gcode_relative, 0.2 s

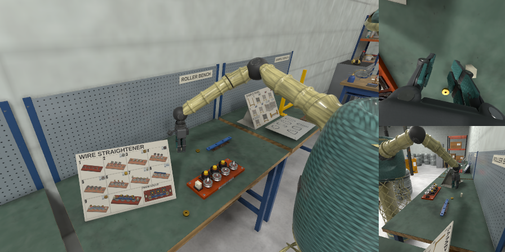R 828 -326 92, -1 0 -100, 67 -74 -1, 40. Base. Camera 290 603 808, 41 -79 -46, -88 -47 2

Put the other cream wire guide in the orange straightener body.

G91 G1 X25.1 Y-24.0 Z-1.7 A-0.3 B0.5 C8.0 S39.9
